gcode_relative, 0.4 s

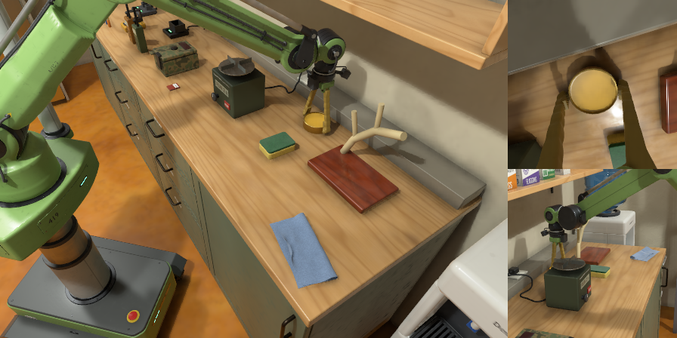R 813 427 20, 0 0 -100, 65 -76 0, 96. Camera 805 -495 685, -15 69 -70, 98 21 0

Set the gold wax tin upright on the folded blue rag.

G91 G1 X-0.3 Y0.7 Z-0.8 A0.0 B0.0 C0.0 S77.0
